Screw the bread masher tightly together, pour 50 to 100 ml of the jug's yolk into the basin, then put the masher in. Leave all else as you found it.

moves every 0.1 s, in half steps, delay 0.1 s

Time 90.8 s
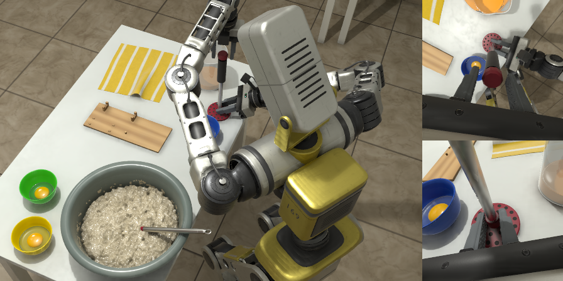C553 R515846542414550508509500600021e630793532 L517785542500600500600500492044e489747477

L500500500500476500500
L500500500500432500500e498494496
L500500500500402500500
L500500500500392500500
L500500500500392500500
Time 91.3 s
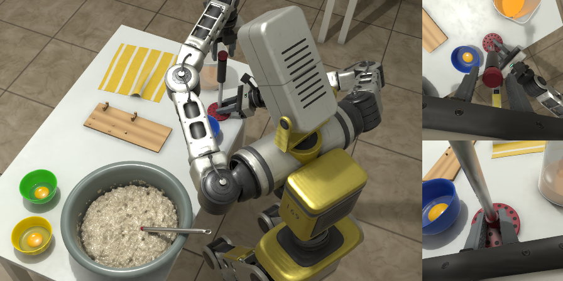C553 R515846542414550508509500600021e630793532 L517785542500600500590500544044e489746477

L500500500500392500500
L500500500500392500500e500494500
L500500500498390499500
L498500499500390500500
L500502500500392500500
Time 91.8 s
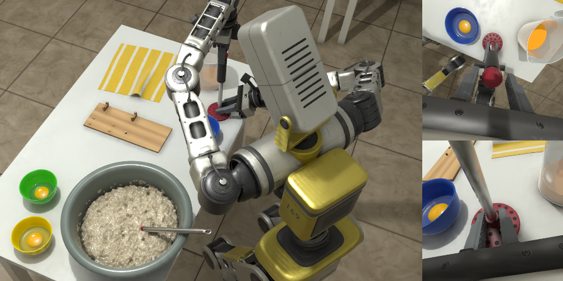C553 R515846542414550508509500600021e630793532 L517784542500600500519500598044e489746477

L500500500500392500500e502492501
L500500500498392499500
L500500500500392500500
L500500500499392502500
L500500500500392500500
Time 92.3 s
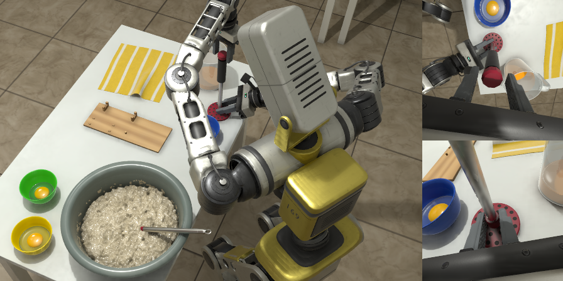C553 R515846542414550508509500600021e630793532 L516785542500600500426500567044e489745477

L500500500500390500500e500498500
L500500500498390499500
L500500500498392499500
L500500500500392500500e498494499
L500500500500392500500
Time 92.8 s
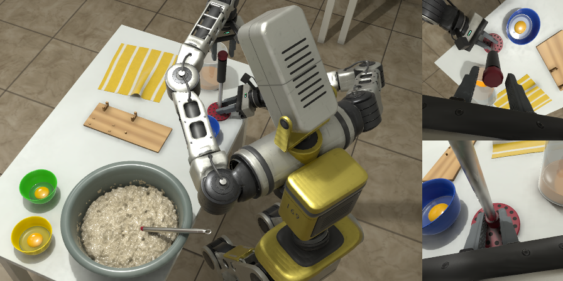C553 R515846542414550508509500600021e630793532 L516785542500600500408500461044e489746477

L500500500500392500500
L500500500500392500500
L500500500500416500500e502494501
L500500500500460500500
L500498500500490500500
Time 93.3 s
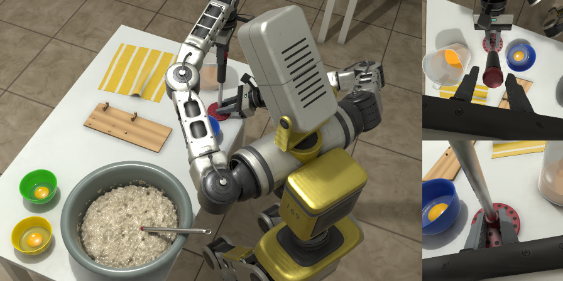C553 R515846542414550508509500600021e630793532 L517785542500600500469500405044e489745477

hold
L500500500500500500460
L500500500500500500460
L500500500500500500460
L500500500500500500490
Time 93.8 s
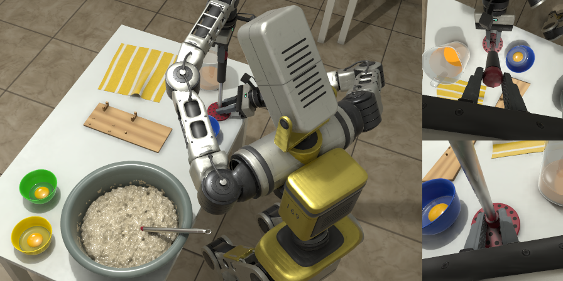C553 R515846542414550508509500600021e630793532 L517785542500600500473500404031e489744477

L500502500500526500490
L500502500500570500490
L500502500500598500500
L500502500500606500500
L500502500500608500500e498498496
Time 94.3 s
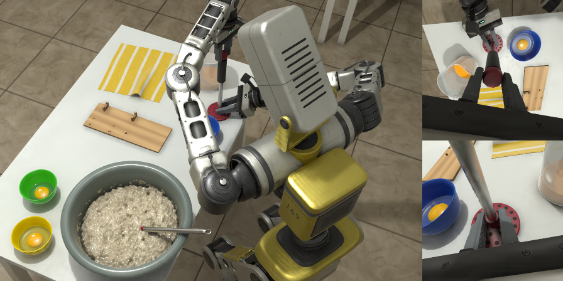C553 R515846542414550508509500600021e630793532 L517785542500600500427500431031e489745477

L500502500500608500500
L500500500500608500500
L500502500500610500500
L500502500500610500500
L500502500500608500500e498498499
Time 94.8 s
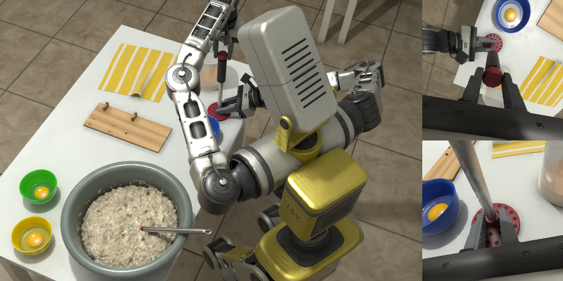C553 R515846542414550508509500600021e630793532 L517785542500600500404500527031e489746477

L500502500500608500500
L500502500501608498500
L500502500501608498500
L500502500500608500500
L499502502500608500500e503496500
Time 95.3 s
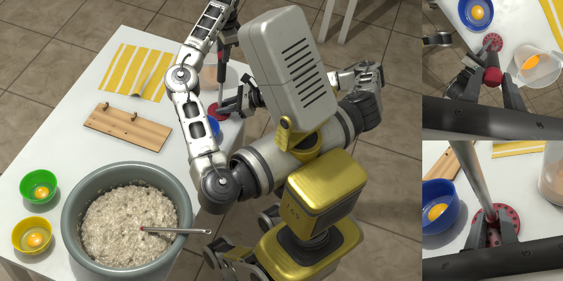C553 R515846542414550508509500600021e630793532 L517785542500600500473500596031e489746477

L499502502500610500500
L500502500500610500500
L500502500500608500500
L500502500500608500500
L500502500501608498500e496496499
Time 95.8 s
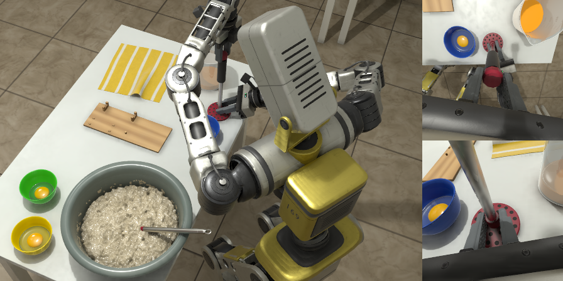C553 R515846542414550508509500600021e630793532 L517785542500600500568500573031e489746477

L500502500501608498500
L500502500501610498500
L500502500500584500500
L500502500500540500500
hold
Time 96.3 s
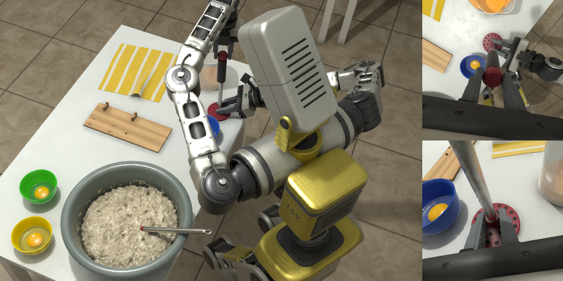C553 R515846542414550508509500600021e630793532 L517785542499600500600501493031e489746477

hold
L499500502500500500515
L499500502500500500513
L500500500
hold
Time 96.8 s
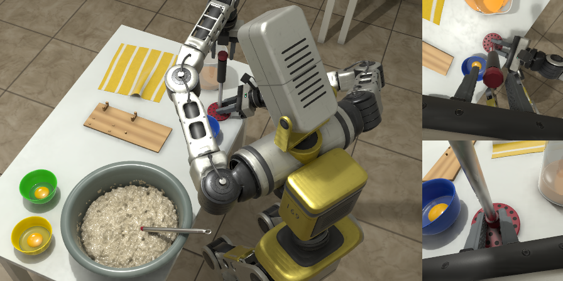C553 R515846542414550508509500600021e630793532 L516785542499600500600501491044e489747477

L500500500500492500500
L500500500500454500500
L500500500500412500500
L500500500500394500500e500496500
L500500500500392500500
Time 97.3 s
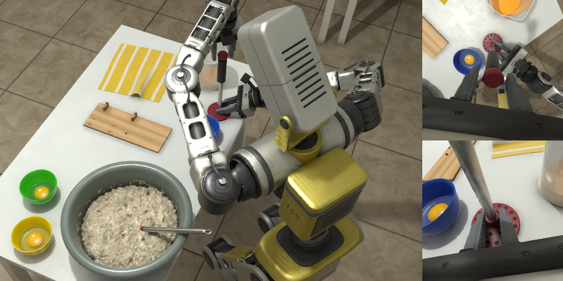C553 R515846542414550508509500600021e630793532 L516785542500600500594500535044e489747477

L500500500500392500500
L500500500500392500500e500496500
L500500500500392500500
L500500500500392500500
L500500500500392500500
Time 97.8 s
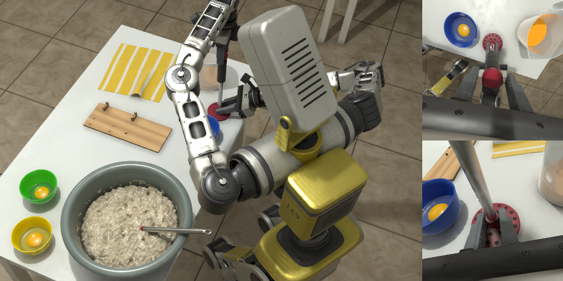C553 R515846542414550508509500600021e630793532 L516785542500600500519500598044e489746477

L500500500500390500500e502494501
L501500498500390500500
L500500500500392500500
L500500500498392499500
L500500500498392499500e501492498
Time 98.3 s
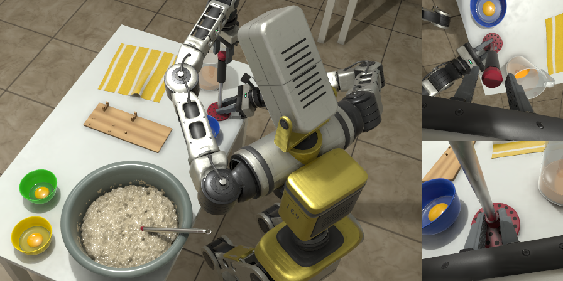C553 R515846542414550508509500600021e630793532 L516785542500600500426500567044e489746477

L500500500500392500500
L500500500500392500500
L500500500500392500500
L500500500499390502500
L500500500500390500500
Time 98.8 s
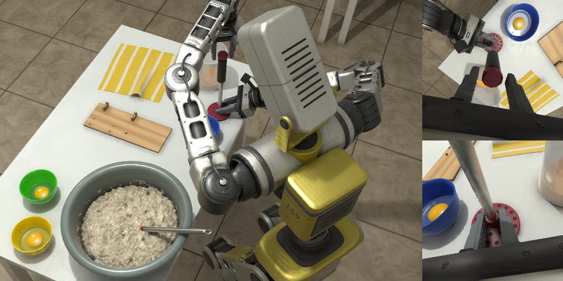C553 R515846542414550508509500600021e630793532 L516785542500600500402500481044e489745477

L500500500500392500500e500496500
L500500500500392500500
L500500500500400500500
L500500500500438500500
L500500500500478500500
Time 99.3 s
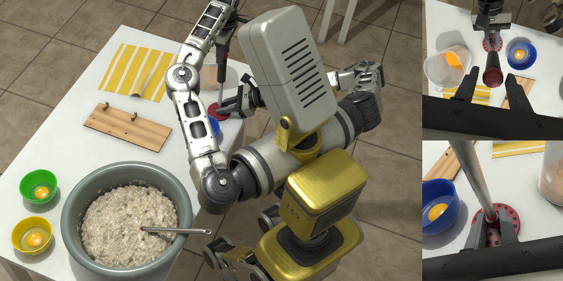C553 R515846542414550508509500600021e630793532 L516785542500600500469500405044e489745477

hold
L500500500500500500460
L500500500500500500460
L500500500500500500468
hold
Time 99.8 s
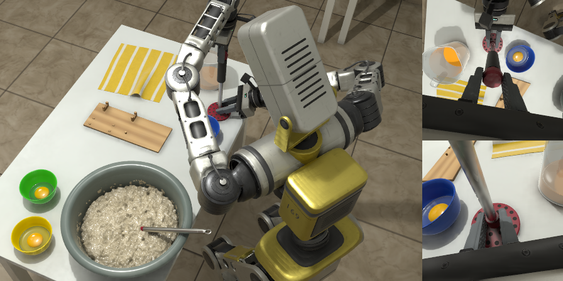C553 R515846542414550508509500600021e630793532 L517785542500600500473500404031e489745477

L500500500500508500500
L500500500500546500500e498494496
L500500500500586500500
L500500500500604500500
L500500500500608500500
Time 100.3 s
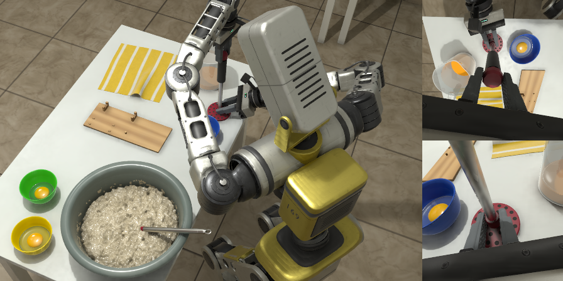C553 R515846542414550508509500600021e630793532 L517785542500600500435500424031e489745477

L500500500500610500500
L500500500500610500500e500498500
L500500500500608500500
L500500500500608500500
L500500500500608500500
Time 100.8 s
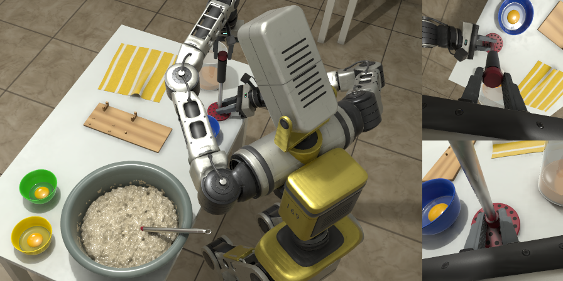C553 R515846542414550508509500600021e630793532 L517785542500600500401500517031e489745477

L500500500500608500500e502500501
L500500500500608500500
L500500500500608500500
L500500500500610500500e502498501
L500500500500610500500
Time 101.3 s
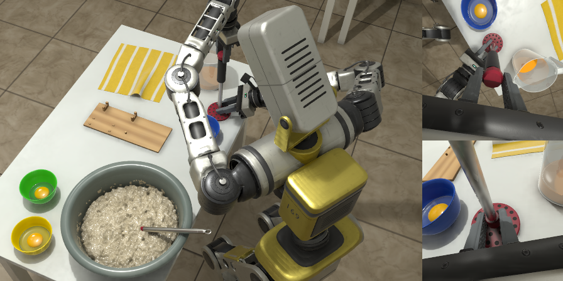C553 R515846542414550508509500600021e630793532 L517785542500600500463500593031e489746477

L500500500500608500500
L500500500500608500500
L500500500500608500500e500498500
L500500500500608500500
L500500500500610500500
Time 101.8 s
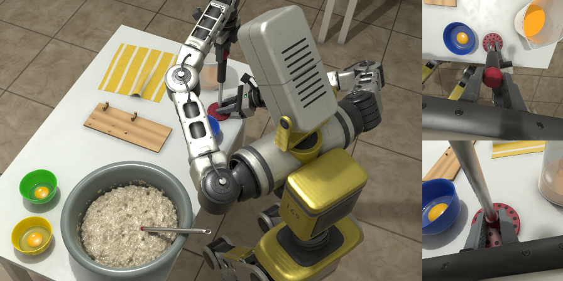C553 R515846542414550508509500600021e630793532 L517785542500600500560500580031e489746477

L500500500500610500500
L500500500500608500500e500498500
L500500500500600500500
L500500500500562500500
L500500500500522500500
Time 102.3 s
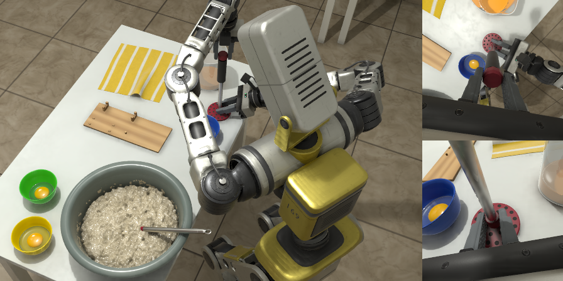C553 R515846542414550508509500600021e630793532 L517785542500600500600500496031e489747477

hold
hold
L500500500500500500514
L500500500500500500513
hold
hold
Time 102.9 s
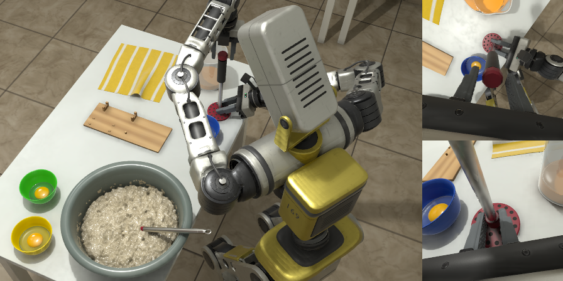C553 R515846542414550508509500600021e630793532 L517785542500600500600500492044e489747477

L500500500500492500500
L500500500500454500500
L500500500500414500500
L500500500500396500500e498494496
L500500500500392500500
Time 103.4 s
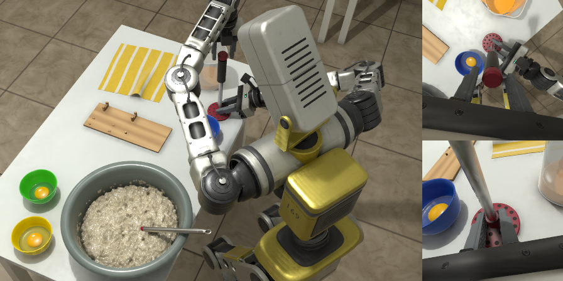C553 R515846542414550508509500600021e630793532 L517785542500600500597500525044e489747477

L498498499500392500500
L500500500500392500500
L500500500500390500500
L500500500500390500500e500494500
L500500500500392500500
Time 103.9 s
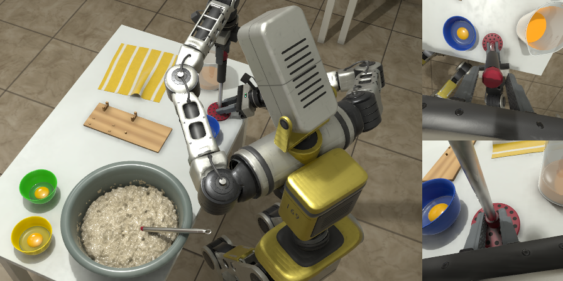C553 R515846542414550508509500600021e630793532 L517785542500600500538500592044e489747477

L500500500500392500500
L500500500498392499500
L500500500498392499500e501494498
L500500500500392500500
L500500500500392500500
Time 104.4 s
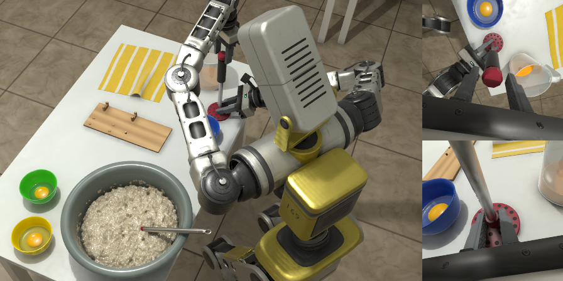C553 R515846542414550508509500600021e630793532 L517785542500600500433500574044e489746477

L500500500500392500500
L500500500499390502500
L500500500500390500500e500494500
L500500500500392500500
R500502500 L498500499500392500500
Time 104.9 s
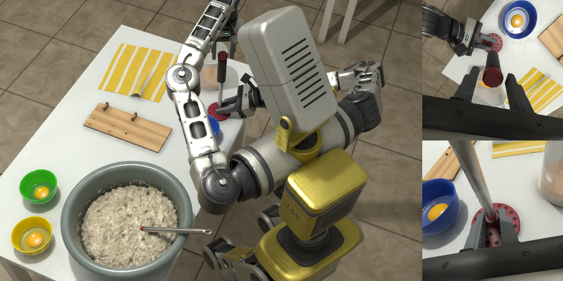C553 R515846542414550508509500600021e630793532 L517785542500600500402500480044e489745477

R500504500 L501500498498392499500
R500506500 L500500500500392500500e500494497
R500508500 L499500502500400500460
R500510500 L499500502500436500460
R500512500 L500500500500484500469
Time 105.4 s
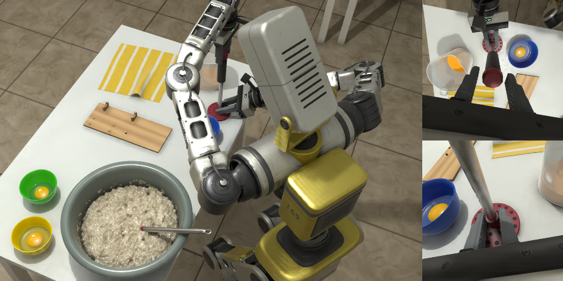C553 R515846542414550508509500600021e630793532 L517785542500600500463500407031e489745477

R500514500 L500500500500542500500
R500516500 L499500502500588500500
L499500502500606500500e500500500
L500500500500608500500
L499500502500608500500
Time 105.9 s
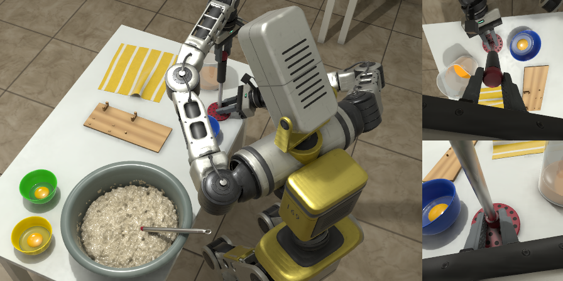C553 R515846542413549508509500600021e630793532 L517785542500600500435500424030e489745477

L499500502500608500500
L500500503500608500500e500498497
L500500500500610500500
L500500500498610499500
L499500502498608499500
